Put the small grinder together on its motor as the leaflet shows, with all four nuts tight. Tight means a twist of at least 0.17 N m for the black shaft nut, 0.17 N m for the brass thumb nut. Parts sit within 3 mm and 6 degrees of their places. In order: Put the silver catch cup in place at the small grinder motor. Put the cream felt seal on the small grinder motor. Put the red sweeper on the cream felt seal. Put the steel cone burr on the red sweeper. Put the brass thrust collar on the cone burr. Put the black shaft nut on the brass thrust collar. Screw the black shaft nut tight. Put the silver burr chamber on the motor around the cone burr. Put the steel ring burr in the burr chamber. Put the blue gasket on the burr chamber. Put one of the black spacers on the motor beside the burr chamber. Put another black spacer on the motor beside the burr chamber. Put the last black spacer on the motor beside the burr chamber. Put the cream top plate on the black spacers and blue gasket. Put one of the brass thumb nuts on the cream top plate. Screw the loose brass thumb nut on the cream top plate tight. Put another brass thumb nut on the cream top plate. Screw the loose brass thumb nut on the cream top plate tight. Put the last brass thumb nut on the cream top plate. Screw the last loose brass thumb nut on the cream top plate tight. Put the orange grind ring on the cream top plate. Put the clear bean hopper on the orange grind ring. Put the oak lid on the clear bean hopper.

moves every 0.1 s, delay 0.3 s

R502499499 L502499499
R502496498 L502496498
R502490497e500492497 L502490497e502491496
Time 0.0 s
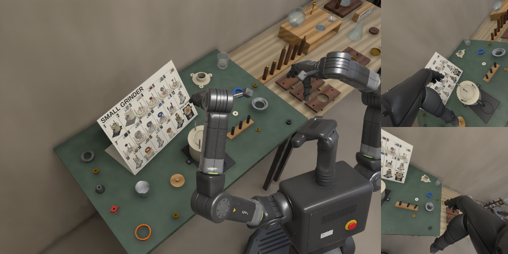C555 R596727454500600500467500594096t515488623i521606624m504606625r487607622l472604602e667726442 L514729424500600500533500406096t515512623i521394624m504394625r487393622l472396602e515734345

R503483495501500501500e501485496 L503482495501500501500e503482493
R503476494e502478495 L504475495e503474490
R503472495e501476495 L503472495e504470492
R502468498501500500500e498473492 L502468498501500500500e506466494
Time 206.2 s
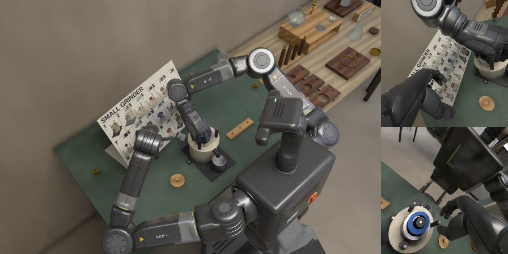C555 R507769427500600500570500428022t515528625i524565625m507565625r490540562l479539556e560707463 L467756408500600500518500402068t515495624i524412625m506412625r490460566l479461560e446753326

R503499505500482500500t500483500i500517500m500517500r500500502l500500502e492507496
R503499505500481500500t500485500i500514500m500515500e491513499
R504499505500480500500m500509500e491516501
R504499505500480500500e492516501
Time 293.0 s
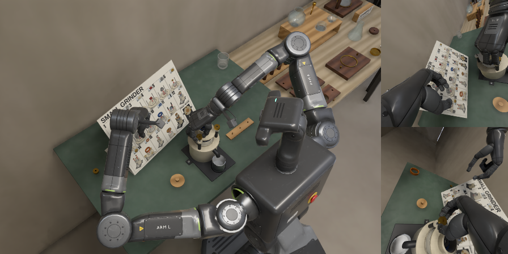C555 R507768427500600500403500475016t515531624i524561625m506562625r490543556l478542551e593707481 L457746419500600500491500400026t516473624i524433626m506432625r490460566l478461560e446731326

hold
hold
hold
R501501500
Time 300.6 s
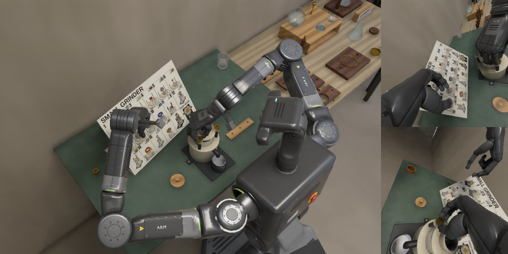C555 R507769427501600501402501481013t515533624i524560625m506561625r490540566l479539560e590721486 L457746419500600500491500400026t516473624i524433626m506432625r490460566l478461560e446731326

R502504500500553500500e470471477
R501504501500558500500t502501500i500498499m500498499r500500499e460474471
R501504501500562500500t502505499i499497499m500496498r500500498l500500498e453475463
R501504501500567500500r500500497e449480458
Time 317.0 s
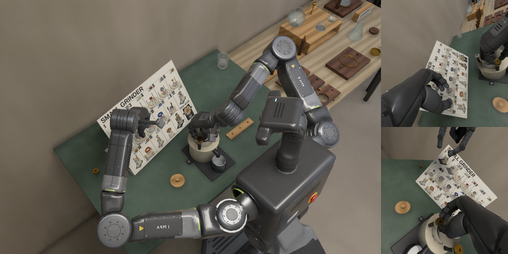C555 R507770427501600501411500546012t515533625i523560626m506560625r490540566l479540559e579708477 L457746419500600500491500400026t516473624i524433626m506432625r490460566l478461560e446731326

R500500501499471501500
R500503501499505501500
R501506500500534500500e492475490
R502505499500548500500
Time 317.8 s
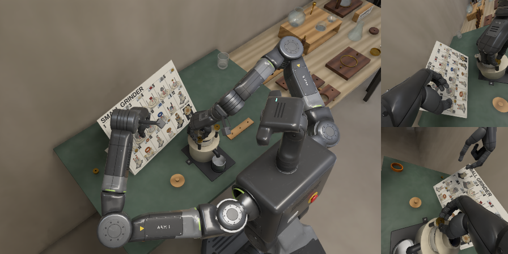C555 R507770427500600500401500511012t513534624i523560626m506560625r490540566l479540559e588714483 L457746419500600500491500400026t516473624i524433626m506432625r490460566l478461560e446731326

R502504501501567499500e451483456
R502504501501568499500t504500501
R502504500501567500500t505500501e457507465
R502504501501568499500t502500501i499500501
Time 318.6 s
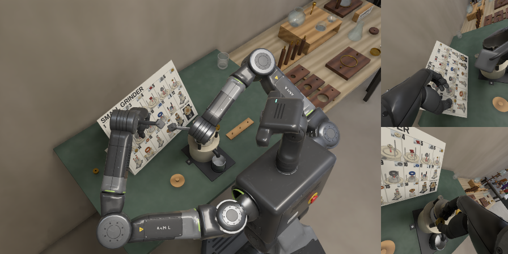C555 R507770427499600500525501597013t516532625i524561625m507560625r490540566l479540559e557704457 L457746418500600500492500400026t516473624i524433626m506432625r490460566l478461560e446730326

R502496500500439500500e525485517
R502497499500434500500e533481520
R501498499501434500500
R500499499501433500500
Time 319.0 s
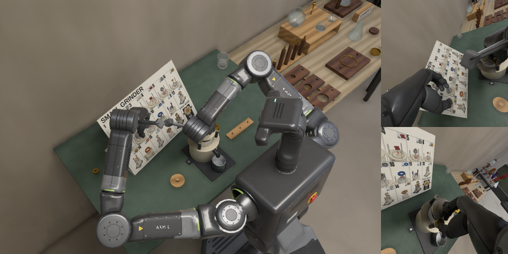C555 R507770428500600500520500598012t516533625i523560626m506560625r490540566l479540559e555705456 L457746419500600500491500400026t516473624i524433626m506432625r490460566l478461560e446730326

R500499499500434500500e545515542
R501499500499436500500
R502498500499440501500
R501499500499443501500
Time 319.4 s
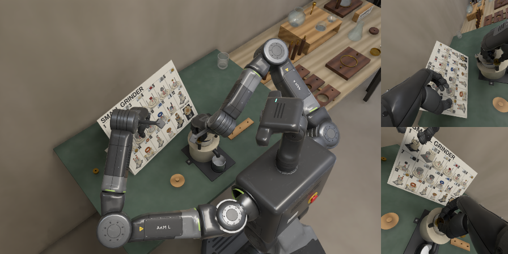C555 R507769427501600500445500583012t516533625i523560626m506560625r490540566l479540559e569702467 L457746419500600500491500400026t516473624i524433626m506432625r490460566l478461560e446730326

R501499499499447501500
R500499499499450500500
R500499500499461501500e511522512
R500502501499491501500
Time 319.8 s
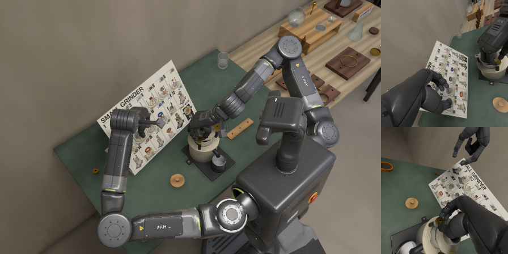C555 R507770427501600501400500507012t516533625i523560626m506560625r490540566l479540559e586711481 L457746419500600500491500400026t516473624i524433626m506432625r490460566l478461560e446731326

R501505501500522500500
R502506500500542500500e485484490
R502505500500550500500t500499500
R501505501499555500500
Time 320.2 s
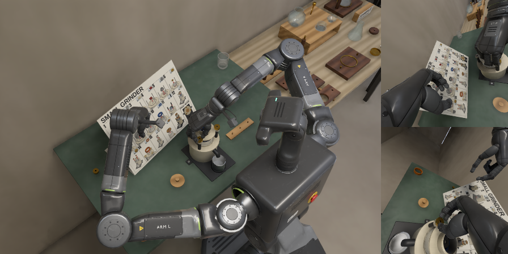C555 R507770427500600500404500474012t515534624i523560626m506560625r490540566l479540559e591719485 L457746419500600500491500400026t516473624i524433626m506432625r490460566l478461560e446730325

R501505501500560500500t502498501
R501505501500563500500t503498501
R501505501500566500500t503498501i501500499e449482457
R502505501501568500500t504498501e451490457
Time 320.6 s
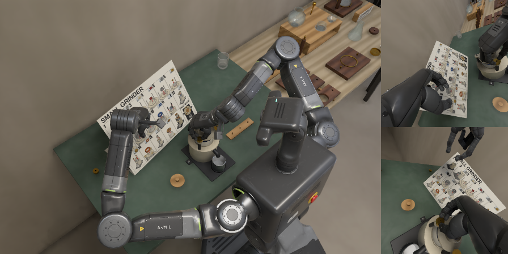C555 R507770427500600500405500530011t513535624i523560626m507561625r490540566l479540559e583711480 L457746419500600500491500400026t516473624i524433626m506432625r490460566l478461560e446731326

R502505501501568499500t504498501e454503462
R502505501501568499500t505498501
R503505501501567499500t501500500
R504505501501566499500i499500501
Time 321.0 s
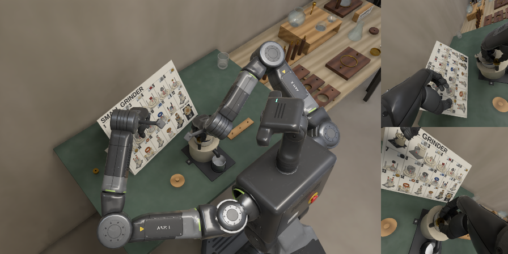C555 R507770427499600499470501595012t513534624i524560625m507560625r490540566l479540559e566704465 L457746419500600500491500400026t516473624i524433626m506432625r490460566l478461560e446731326

R504505501500547499500t499502500
R503504501500523499500t499501500
hold
hold
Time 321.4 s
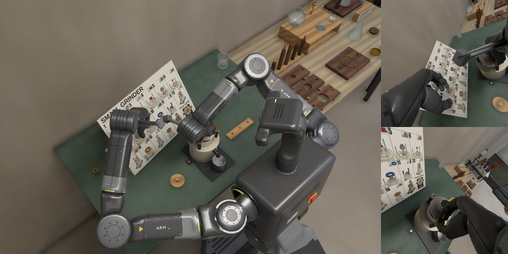C555 R507770427499600500546500589014t516532624i524560625m507560625r490540566l479540559e553707455 L457746419500600500492500400026t516473624i524433626m506432625r490460566l478461560e446731326

hold
hold
Rt499500500
hold
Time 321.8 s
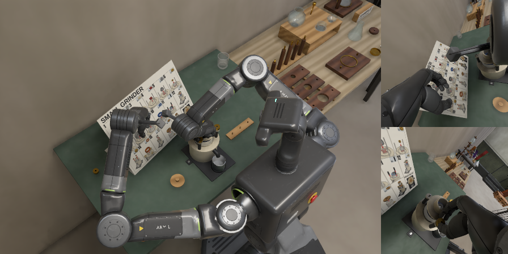C555 R508771428500600500563500578013t515533624i523560626m506560625r490540566l479540559e551709454 L457746419500600500491500400026t516473624i524433626m506432625r490460566l478461560e446731326

R502499500500483500500
R501495500500459500500
R501495500501440500500e519489515
R501497500501435500500e529479517
R501497500501434500500e535482522
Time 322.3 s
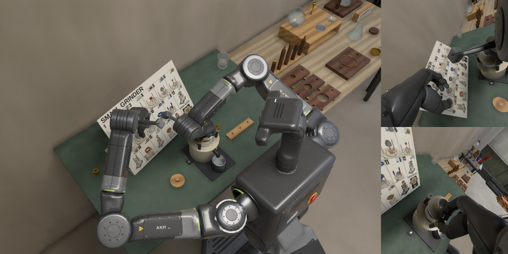C555 R508770428500600499551501586012t515533624i523560626m506560625r490540566l479540559e552708455 L457746419500600500491500400026t516473624i524433626m506432625r490460566l478461560e446731326

R501498500500434500500t501500500
R501499499500433500500e542516543
R501499499500434500500
R501499499500436500500
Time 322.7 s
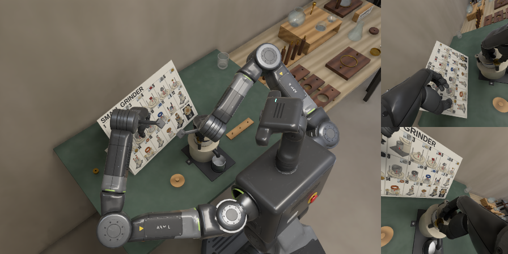C555 R507770428500600500467500594012t514533624i523560626m506560625r490540566l479540559e562702461 L457746419500600500491500400026t516473624i524433626m506432625r490460566l478461560e446731326

R501498499499440501500
R501499499499443501500
R501499500499446501500
R501499500499451500500
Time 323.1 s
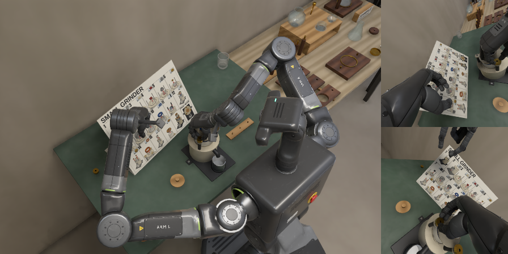C555 R507770427501600501411501545012t515533624i523560626m506560625r490540566l479540559e579710477 L457746419500600500491500400026t516473624i524433626m506432625r490460566l478461560e446731326

R500501501499477500500
R500504501499512501500e500489497
R501506500499538500500e491473489
R502505500500549500500e480469483
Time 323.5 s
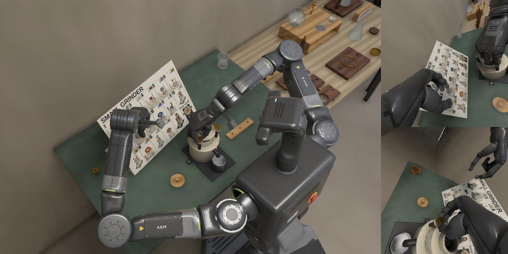C555 R507770427500600501405501469012t515533624i523560626m506560625r490540566l479540559e590721486 L457746419500600500491500400026t516473624i524433626m506432625r490460566l478461560e446731326

R502505501499553499500e469473477
R502505502499558499500m500501502e460473470
R502505502500563499500
R503505501500566499500m500502503
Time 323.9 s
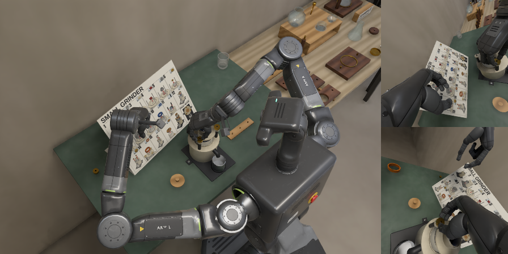C555 R507770427499600500401499515012t515533624i523560626m506560624r490540566l479540559e587714483 L457746419500600500491500400026t516473624i524433626m506432625r490460566l478461560e446731326

R502504501501568500500t501500501m499500500
R502504501501568500500m500500499e456491457
R502504501501568499500t502499501e459506465
R503504501501568499500e465514473
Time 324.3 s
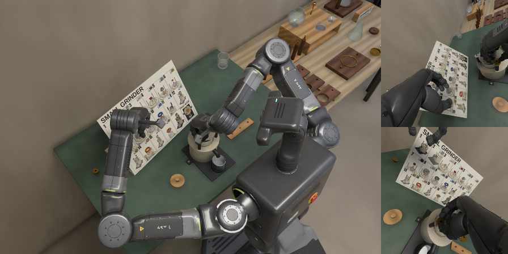C555 R507770427500600499435501576012t514534624i523560626m506561626r490540566l479540559e571705470 L457746419500600500491500400026t516473624i524433626m506432625r490460566l478461560e446731326

R504505501500568499500t501500500
R504503501501541499500
R503498501501494499500
R502496501501454500500
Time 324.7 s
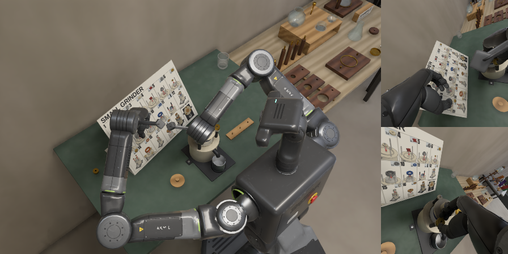C555 R507770427499600499529501596013t515533625i523560626m507561625r490540566l479540559e556705457 L457746419500600500492500400026t516473624i524433626m506432625r490460566l478461560e446731326

R502497500500438500500e528478515
R501498500500435500500e536475518
R501498499500433500500e540491530
R500499499500434500500
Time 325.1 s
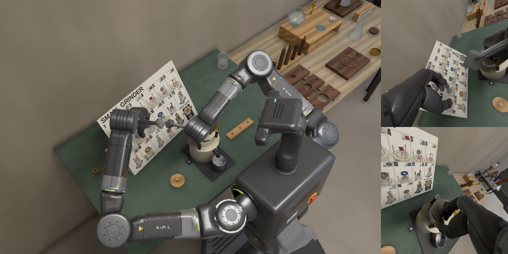C555 R507770428500600500516500599012t515533625i523560626m506560625r490540566l479540559e555706457 L457746419500600500491500400026t516473624i524433626m506432625r490460566l478461560e446731326

R500499499500433500500
R501499500500436501500
R502498500500440501500
R501498500499444501500
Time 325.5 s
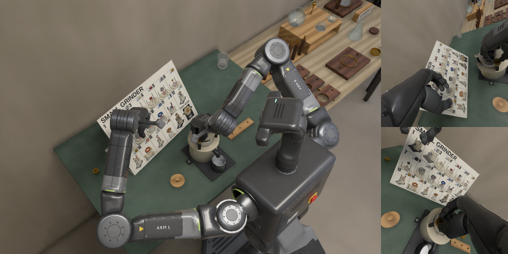C555 R507770427501600500433501574013t515533625i523560626m506561625r490540566l479540559e570702467 L457746419500600500491500400026t516473624i524433626m506432625r490460566l478461560e446731326

R500498499499448500500
R500499500499451500500
R500500500499466501500e509519510
R501503501499499501500
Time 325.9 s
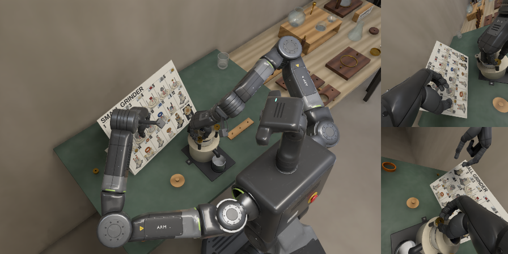C555 R507769427501600501400500503013t515533625i523560626m506561625r490540566l479540559e586713482 L457746419500600500491500400026t516473624i524433626m506432625r490460566l478461560e446731326

R502506501499529500500e493491495
R502506500500546500500e483484490
R501504500500552500500
R501504501500556500500m500499500
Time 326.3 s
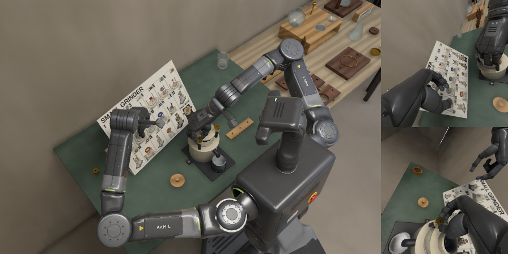C555 R507770427500600500403500476012t515533624i523560626m506561625r490540566l479540559e591719485 L457746419500600500491500400026t516473624i524433626m506432625r490460566l478461560e446731326

R501504501500561500500
R501504501500565500500
R502504501500568499500t503499500i501501499e449482456
R502504501501568499500e452496461
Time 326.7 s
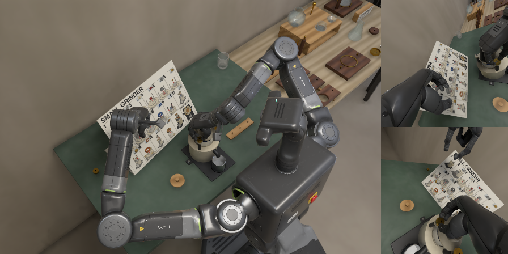C555 R507771427500600500410500543012t513534624i523560626m506561625r490540566l479540559e582712479 L457746419500600500491500400026t516473624i524433626m506432625r490460566l478461560e446731326

R502504501501567499500
R503504501501568499500
R504504501500567499500t500501501i500500501
R504504501500555499500
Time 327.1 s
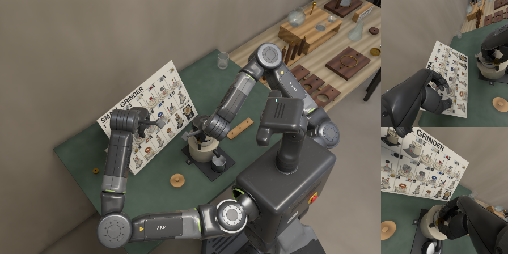C555 R507771427499600499466501594013t514533624i524560625m507560625r490540566l479540559e564705465 L457746419500600500491500400026t516473624i524433626m506432625r490460566l478461560e446731326

R503500500500513499500t499501500e496496492
R502497500500468499500i499499500
R502497500500441500500e523483514
R501497500500435500500e532480519
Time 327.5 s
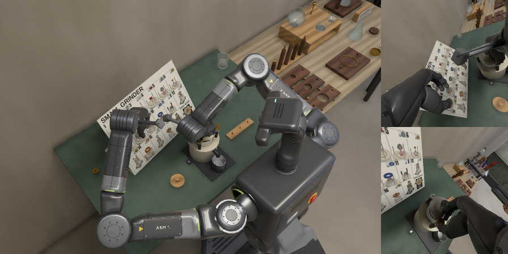C555 R507770428499600500552500586013t515533625i524561626m507560625r490540566l479540559e553708456 L457746419500600500491500400026t516473624i524433626m506432625r490460566l478461560e446731326

R501498500500435500500
R500499499500434500500
R501499499500433500500
R501498499500434500500
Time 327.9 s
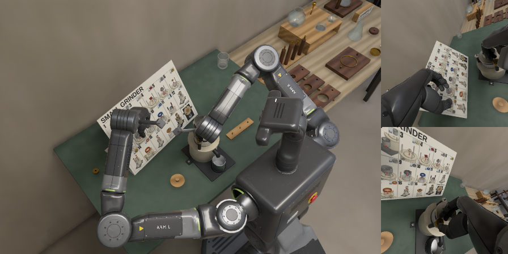C555 R507770428500600500481500598012t515533624i523560625m506560625r490540566l479540559e560702460 L457746419500600500491500400026t516473624i524433626m506432625r490460566l478461560e446731326

R501498500500437501500
R501499499500440501500
R501499499499445501500
R501499500499450500500
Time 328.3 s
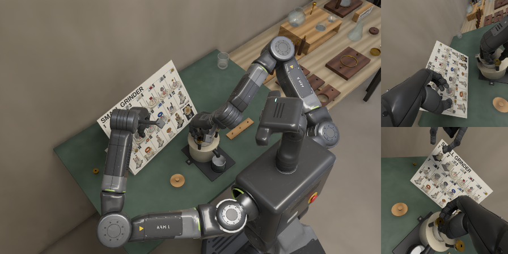C555 R507770427501600500417501556012t515533624i523560625m506560625r490540566l479540559e577706475 L457746419500600500491500400026t516473624i524433626m506432625r490460566l478461560e446731326

R500499500499459500500
R500502501499488501500
R501505501499521501500e497485494
R502506500500542500500e488469486
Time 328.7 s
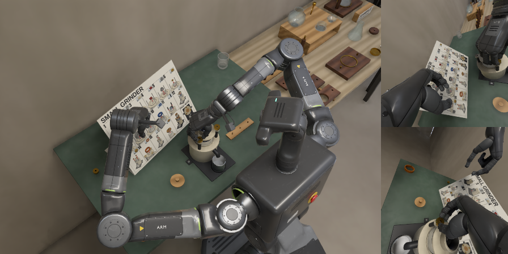C555 R507770427501600501403501477012t515533624i523560625m506560625r490540566l479540559e589718485 L457746419500600500491500400026t516473624i524433626m506432625r490460566l478461560e446731326

R502505499500551500500
R501504500500555500500
R501504501500559500500t503498501
R501504501500564500500e452476462
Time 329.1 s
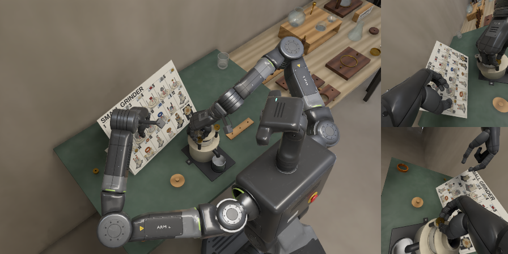C555 R507771427500600500400500503011t513534624i523560625m506560625r490540566l479540559e589715484 L457746419500600500491500400026t516473624i524433626m506432625r490460566l478461560e446731326

R502504501500566500500t504498501i501501500e450481456
R502504501500568500500t505499501e452489456
R502504501501567499500e455503463
R502504501501568499500t505498501
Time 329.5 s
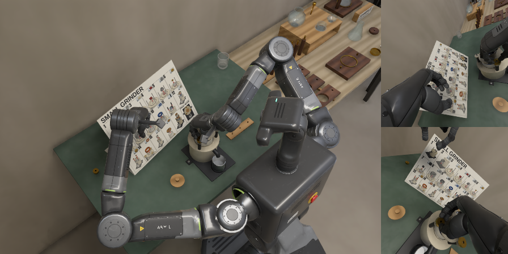C555 R507771427500600499432500573012t513534624i523560625m506560625r490540566l479540559e575705472 L457746419500600500491500400026t516473624i524433626m506432625r490460566l478461560e446731326

R503505501501567499500t500501500
R504505501500566499500i499500500
R504505500500548499500t498501500
R503505500500523499500
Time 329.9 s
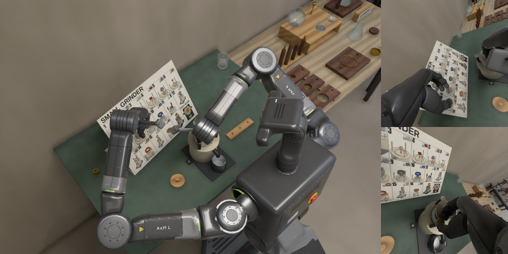C555 R507770427499600500514500599014t517532625i524561625m507560625r490540566l479540559e558703458 L457746419500600500492500400026t516473624i524433626m506432625r490460566l478461560e446731326

hold
hold
hold
R502498500500476500500
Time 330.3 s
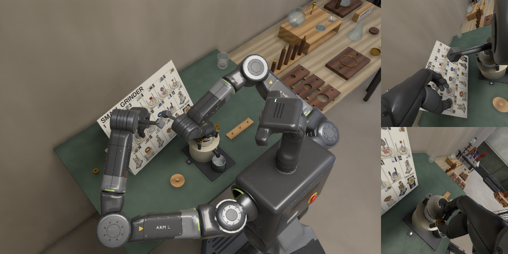C555 R508771428500600500562500578013t515533625i523561625m506560625r490540566l479540559e552707453 L457746419500600500491500400026t516473624i524433626m506432625r490460566l478461560e446731326

R501495501500451500500
R501495501501436500500e524485517
R501497501501434500500e531480518
R501498500501434500500
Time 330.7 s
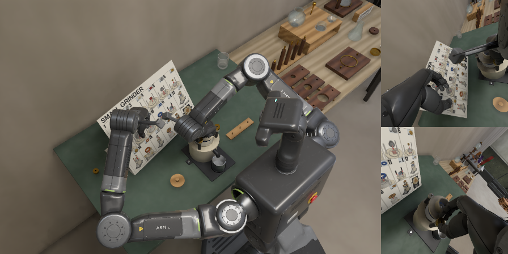C555 R508770427499600499547501588013t515533625i523561625m506560625r490540566l479540559e552706454 L457746419500600500491500400026t516473624i524433626m506432625r490460566l478461560e446730326

R501499499500433500500
R501499498500434500500
R501499499500435500500
R501498499500438501500
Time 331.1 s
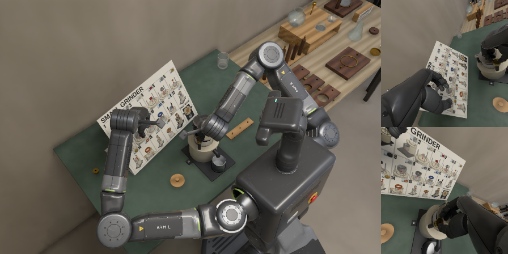C555 R507770428500600500461500592013t515533625i523561625m506560625r490540566l479540559e564701462 L457746419500600500491500400026t516473624i524433626m506432625r490460566l478461560e446730326

R501499500500442501500
R501498500499446501500
R500499500499449500500
R500499500499454500500
